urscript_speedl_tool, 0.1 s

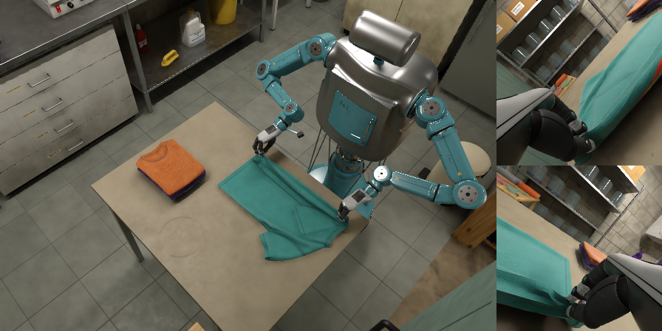R 85 1332 998, -24 94 -24, -86 -32 -39, 0, tips 13 36 124, 22 50 125, 3 49 126. L 387 1334 702, -24 94 -24, 77 33 54, 0, tips 17 -34 125, 21 -49 125, 3 -46 125. Base. Camera 1381, 2 82 57, 100 -2 0

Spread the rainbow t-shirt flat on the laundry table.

speedl(in_tool([-0.015, -0.048, 0.012, 0.00, 0.00, 0.00]), a=5) # right
rq_move(255) # right
set_thumb([0.000, 0.000, 0.000]) # right
set_index([0.000, 0.000, 0.000]) # right
set_middle([0.000, 0.000, 0.000]) # right
speedl(in_tool([0.005, 0.063, 0.005, 0.00, 0.00, 0.00]), a=5) # left
rq_move(255) # left
set_thumb([0.000, 0.000, 0.000]) # left
set_index([0.000, 0.000, 0.000]) # left
set_middle([0.000, 0.000, 0.000]) # left
set_base([0.000, 0.000, 0.00])
